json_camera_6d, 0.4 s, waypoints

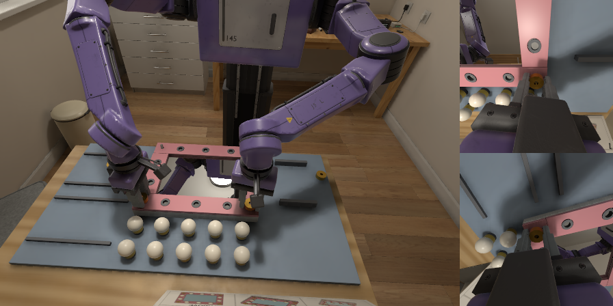R -224 111 615, -2 71 70, 15 -69 71, 27. L 52 125 610, -3 72 69, 97 18 -15, 29. Base. Camera 1398, 3 -72 -70
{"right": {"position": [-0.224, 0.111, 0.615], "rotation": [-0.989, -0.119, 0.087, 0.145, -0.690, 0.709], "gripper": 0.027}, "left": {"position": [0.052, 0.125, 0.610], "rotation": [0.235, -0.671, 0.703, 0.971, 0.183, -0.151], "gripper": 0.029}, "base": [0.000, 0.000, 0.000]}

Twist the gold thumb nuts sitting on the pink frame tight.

{"right": {"position": [-0.224, 0.112, 0.615], "rotation": [-0.980, -0.154, 0.123, 0.195, -0.683, 0.704], "gripper": 0.043}, "left": {"position": [0.053, 0.125, 0.611], "rotation": [0.283, -0.661, 0.695, 0.959, 0.216, -0.185], "gripper": 0.043}, "base": [0.000, 0.000, 0.000]}
